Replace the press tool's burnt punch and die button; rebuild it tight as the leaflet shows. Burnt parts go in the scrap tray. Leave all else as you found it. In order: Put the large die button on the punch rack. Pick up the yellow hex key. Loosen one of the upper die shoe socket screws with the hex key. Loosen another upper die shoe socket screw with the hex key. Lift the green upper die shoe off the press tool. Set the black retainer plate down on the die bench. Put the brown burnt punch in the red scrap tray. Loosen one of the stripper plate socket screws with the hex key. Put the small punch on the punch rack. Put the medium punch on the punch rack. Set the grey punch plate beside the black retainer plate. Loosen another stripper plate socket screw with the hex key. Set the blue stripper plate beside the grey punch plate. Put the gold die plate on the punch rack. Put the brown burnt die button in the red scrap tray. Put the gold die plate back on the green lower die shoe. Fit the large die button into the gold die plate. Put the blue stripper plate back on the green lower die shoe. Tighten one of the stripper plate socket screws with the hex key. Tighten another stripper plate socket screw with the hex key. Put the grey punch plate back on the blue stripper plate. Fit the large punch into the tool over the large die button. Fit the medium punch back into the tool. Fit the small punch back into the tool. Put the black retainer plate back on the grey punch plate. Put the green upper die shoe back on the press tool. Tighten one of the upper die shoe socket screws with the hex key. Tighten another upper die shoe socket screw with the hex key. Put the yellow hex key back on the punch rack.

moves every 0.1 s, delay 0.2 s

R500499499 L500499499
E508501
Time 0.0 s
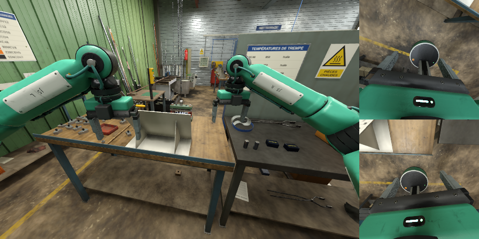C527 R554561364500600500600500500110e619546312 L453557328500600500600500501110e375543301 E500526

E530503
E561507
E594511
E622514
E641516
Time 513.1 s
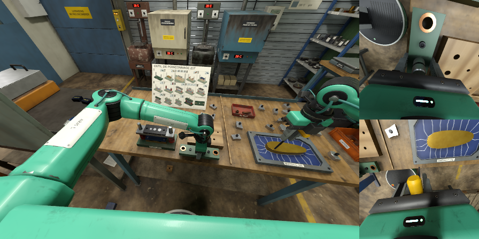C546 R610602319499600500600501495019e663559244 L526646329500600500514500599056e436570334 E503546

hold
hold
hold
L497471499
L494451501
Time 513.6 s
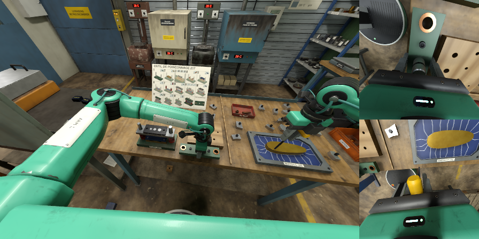C546 R610602319499600500600501495019e663559244 L526644329500600500514500599056e436570334 E503546

L490440503
L485444504
L484445505
L482446506
L474454508
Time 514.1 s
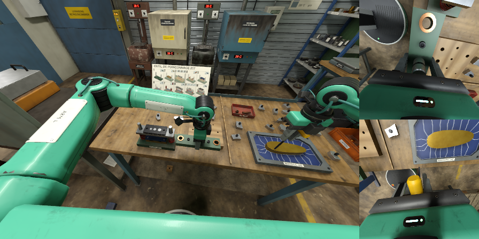C546 R610602319499600500600501495019e663559244 L521622331500600500514500599056e430559335 E503546

L465465512
L456477516
L451484518e457493488
L450487518e456496486
L452487518e460497485
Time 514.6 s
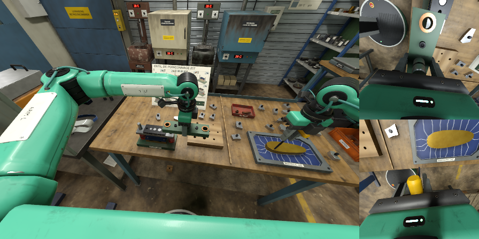C546 R610602319499600500600501495019e663559244 L505606337500600500515500599056e415550332 E503546

L452487517e461497483
L452489517e463500482
L453495517e464502481
L456503516e469503482
L468512511e480509488
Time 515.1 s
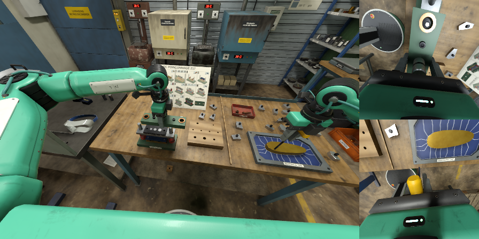C546 R610603319499600500600501495019e664559243 L480604347500600500515500599056e392550323 E503546

L483516505e492510495
L495509500e498507499
Le502501501
L501492498
hold
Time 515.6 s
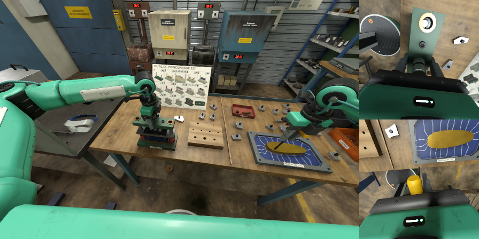C546 R610603319500600500600500495019e664559243 L468613351500600499514501599056e383555316 E503546

hold
L499492499
hold
hold
hold
hold
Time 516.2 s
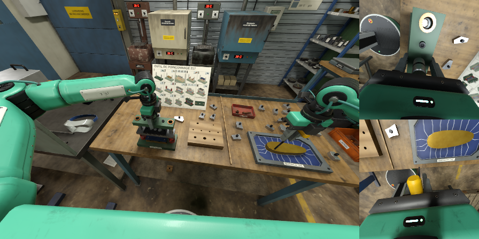C546 R610602319500600500600500495019e664559243 L468613351500600500514500599056e383554317 E503546

hold
L500492498
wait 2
L499492498
hold
L499493498
L500497497
L500502496
L500504497
L500502498
L500498499
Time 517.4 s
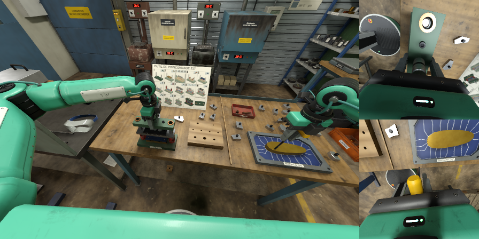C546 R610603319500600500600500495019e664559243 L468614351500600500514500599056e382555317 E503546

hold
hold
hold
L501498498e501501501
L501503498e502502501
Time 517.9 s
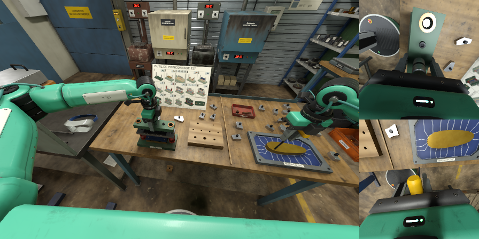C546 R610602319500600500600500495019e664559243 L468617351500600499514501599056e383557317 E503546

L501507498e501503501
L501506498e501504501
L501502498e502503501
L501500498e502504501
L501497498e501499501
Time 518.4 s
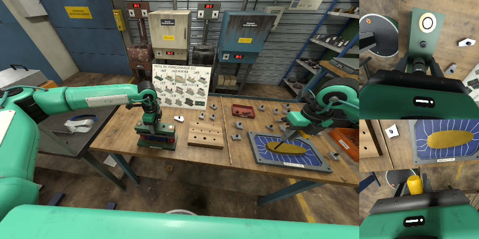C546 R610602319500600500600500495019e664559243 L468623351500600500514500599056e383558317 E503546

Le502499501
Le501498501
hold
hold
L501500498501500500514
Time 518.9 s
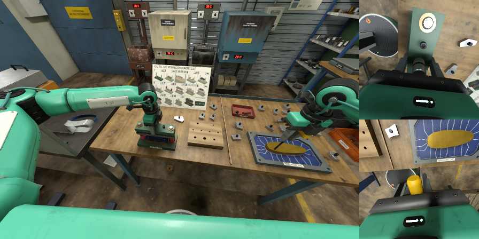C546 R610603319500600500600500495019e664558243 L468624351500600499514501599056e383559317 E503546

L501500498501500500512
hold
L499501499
hold
hold
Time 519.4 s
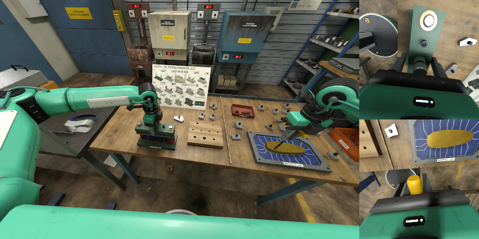C546 R610603320499600500600501495019e663559244 L469624351500600500514500599068e383559318 E503546

hold
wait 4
L498500500
hold
hold
hold
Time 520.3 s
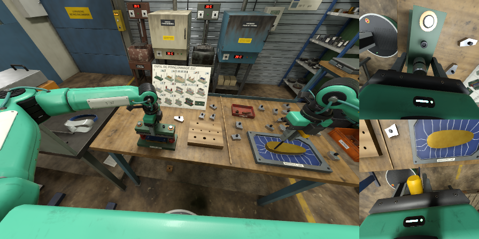C546 R610602320499600500600501495019e664559244 L468624351500600500514500599068e383559318 E503546

R482488503500498500500 L499493499
R464478507500496500500 L499485499
R451480510500494500500 L498470500
R446488511500494500500 L496458500500501500500
R445492511500494500500 L487457502500508500500
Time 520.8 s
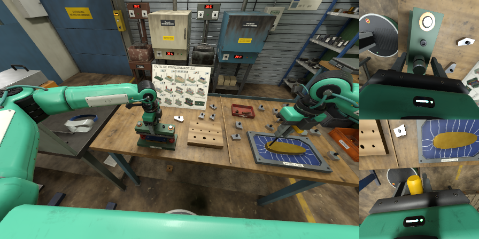C546 R600597322500600500600500499019e662558251 L468620352500600500514500599068e382558318 E503546

R445493510500494500500e477496555 L474468505500517500500e484484487
R444493510500494500500e474495553 L461487509500525500500
R444492511501493500500e470496552 L453504512500529500500
R444492512501493501500e467496549 L451514513500531500500
R445492512500494501500e464495547 L452516512500531500500
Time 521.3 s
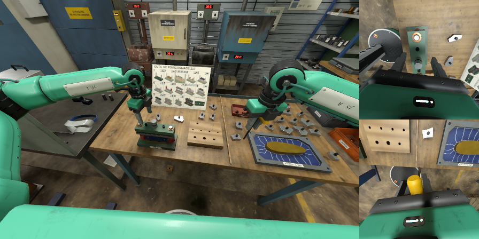C546 R571594328500600500599500510019e651557280 L456606355500600500541500591068e376551312 E503546

R446493511500494500500e461495545 L453516512500531500500
R446492510500494500500 L453515512500532500500
R446493510500494501500 L454516512500532500500
R446493511501494501500 L453516512501531500500
R446493511501493501500 L454516512501531501500
